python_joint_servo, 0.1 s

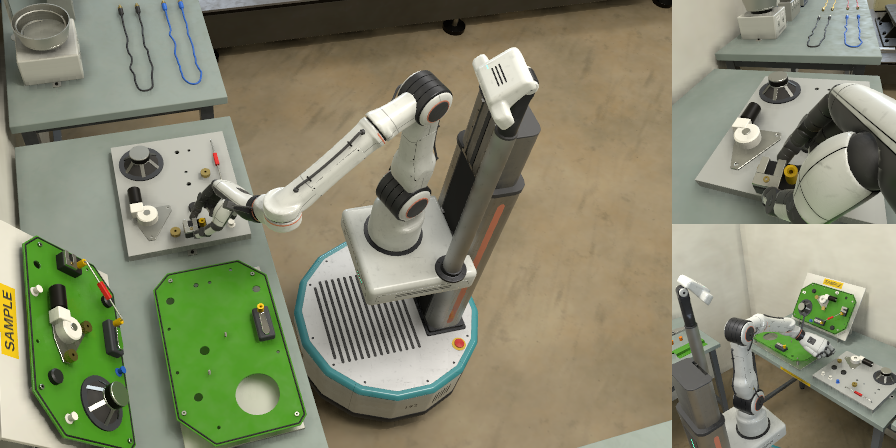R joints -19 -4 124 -81 65 141, 610 -2 93, 64 0 -77, 2 -100 1, 19, tips 20 39 176, 22 93 178, 9 64 89, -14 60 80, -31 59 72. Torso joints 331. Base. Camera 689 1105 1601, -23 -55 -80, -96 26 9
arm.servo_j([-0.339, -0.072, 2.172, -1.415, 1.143, 2.455])
arm.gripper.move(0.019)
arm.move_thumb(0.020, 0.039, 0.176)
arm.move_index(0.022, 0.093, 0.178)
arm.move_middle(0.009, 0.064, 0.089)
arm.move_ring(-0.014, 0.060, 0.080)
arm.move_little(-0.031, 0.059, 0.072)
torso.move(0.331)
base.move(0.000, 0.000, 0.000)

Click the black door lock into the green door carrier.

arm.servo_j([-0.455, -0.016, 2.111, -1.410, 1.238, 2.468])
arm.gripper.move(0.004)
arm.move_thumb(0.024, 0.065, 0.168)
arm.move_index(0.026, 0.066, 0.169)
arm.move_middle(0.009, 0.063, 0.090)
arm.move_ring(-0.014, 0.060, 0.079)
arm.move_little(-0.030, 0.059, 0.072)
